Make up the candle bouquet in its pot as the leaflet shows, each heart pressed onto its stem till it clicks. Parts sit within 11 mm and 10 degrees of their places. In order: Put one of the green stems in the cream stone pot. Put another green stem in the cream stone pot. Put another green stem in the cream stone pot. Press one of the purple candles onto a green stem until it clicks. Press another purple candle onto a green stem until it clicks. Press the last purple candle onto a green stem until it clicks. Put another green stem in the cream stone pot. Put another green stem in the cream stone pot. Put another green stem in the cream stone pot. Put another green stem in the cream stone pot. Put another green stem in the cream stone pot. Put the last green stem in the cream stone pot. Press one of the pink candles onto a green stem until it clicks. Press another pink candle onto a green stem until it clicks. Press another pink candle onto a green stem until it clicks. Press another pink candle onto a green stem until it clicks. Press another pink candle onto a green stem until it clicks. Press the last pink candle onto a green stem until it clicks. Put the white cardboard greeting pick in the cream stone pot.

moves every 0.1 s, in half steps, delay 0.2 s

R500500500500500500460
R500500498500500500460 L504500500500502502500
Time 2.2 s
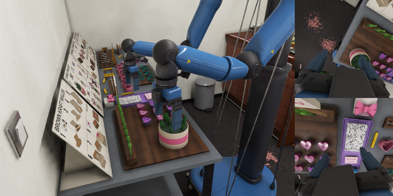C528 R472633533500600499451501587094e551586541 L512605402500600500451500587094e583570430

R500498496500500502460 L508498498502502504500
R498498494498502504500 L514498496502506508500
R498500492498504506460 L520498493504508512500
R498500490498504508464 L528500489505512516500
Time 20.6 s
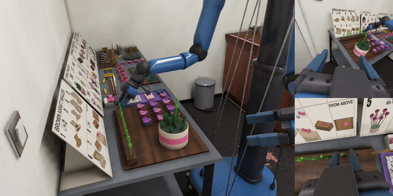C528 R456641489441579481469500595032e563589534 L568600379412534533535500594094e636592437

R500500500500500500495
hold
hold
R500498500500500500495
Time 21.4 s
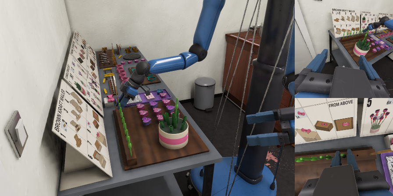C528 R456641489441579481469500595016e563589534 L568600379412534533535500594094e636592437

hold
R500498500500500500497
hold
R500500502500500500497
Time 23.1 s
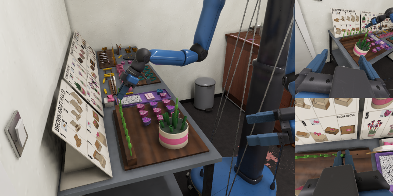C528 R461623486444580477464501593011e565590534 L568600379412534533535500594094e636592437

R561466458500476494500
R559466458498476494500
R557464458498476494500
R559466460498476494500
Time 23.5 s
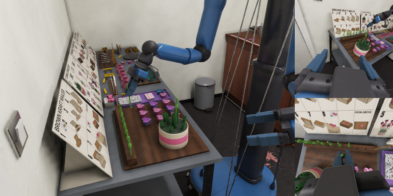C528 R474615477453582468448504585011e568590534 L568600379412534533535500594094e636592437

R559466460496476494500
R559466458496476496500
R559466458496476498500
R559470456496478498500
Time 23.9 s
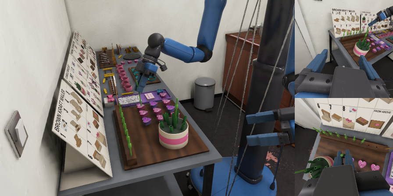C528 R487607468462582458433507574011e570591534 L568600379412534533535500594094e636592437

R558474454496480498500
R558480452496484498500
R556488452496486498500
R550494454496490498500
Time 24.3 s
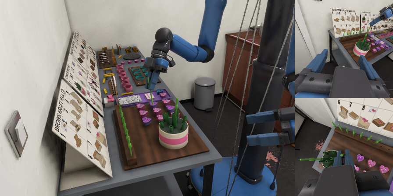C528 R500602457470582451423510563011e572591532 L568600379412534533535500594094e636592437

R543500458496492500500
R533506469498494500500
R523514479
R512516490
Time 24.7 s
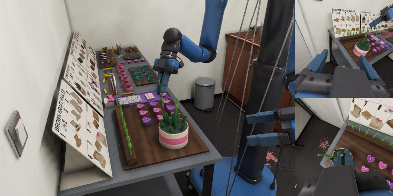C528 R510602448473581447419511558011e574591531 L568600379412534533535500594094e636592437

R504514498
R500508502
hold
R500500500
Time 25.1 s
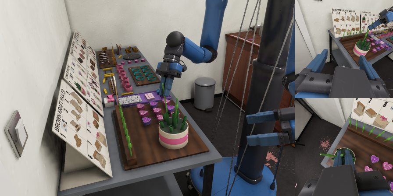C528 R511605447474581447419512558011e575591532 L568600379412534533535500594094e636592437

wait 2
R500502500
R500506500
R500508500
R500510500
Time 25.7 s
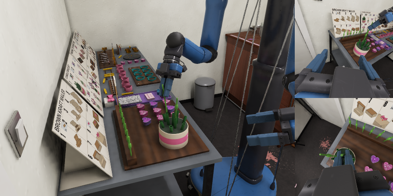C528 R511605447474581447419512558011e575591532 L568600379412534533535500594094e636592437

R500514500
R502516500
R504518500
R504518500
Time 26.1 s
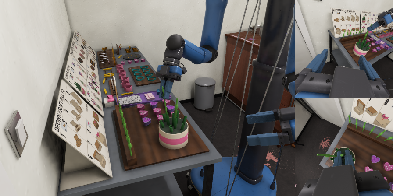C528 R511608447474581447419511558011e576592533 L568600379412534533535500594094e636592437

R502518500
R502516500
R502514500
R502512500
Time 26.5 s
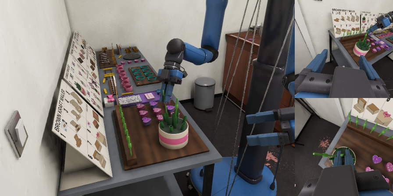C528 R512612447474581447419512558011e577592535 L568600379412534533535500594094e636592437

hold
hold
R500504500500500500521
hold
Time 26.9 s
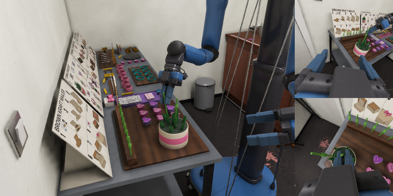C528 R512614447473580447419511558011e578592535 L568600379412534533535500594094e636592437

hold
hold
hold
hold
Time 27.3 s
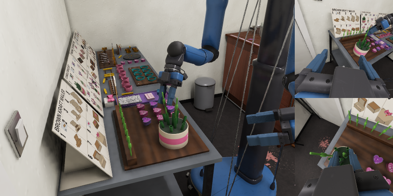C528 R512614447473580447419511558032e578592535 L568600379412534533535500594094e636592437

R502494502
R504490506
R506482510
R509472516
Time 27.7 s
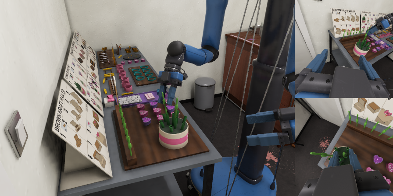C528 R513613447473580447419511558032e578592535 L568600379412534533535500594094e636592437

R509466520
R511464522
R511468518
R506478514
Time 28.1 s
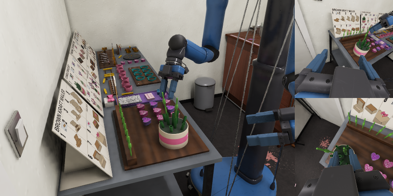C528 R515606451473580447419511558032e579592537 L568600379412534533535500594094e636592437

R502488508
hold
hold
hold
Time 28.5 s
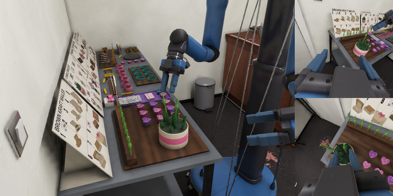C528 R515603453473580447419511558032e579592537 L568600379412534533535500594094e636592437

R494500504
R488502512
R479506523
R471510531
R459512539
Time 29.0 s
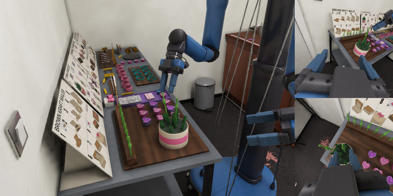C528 R514604455474580447419512558032e579592538 L568600379412534533535500594094e636592437

R452516546
R444522548502504500500
R440526548504510500500
R437528544506516502500
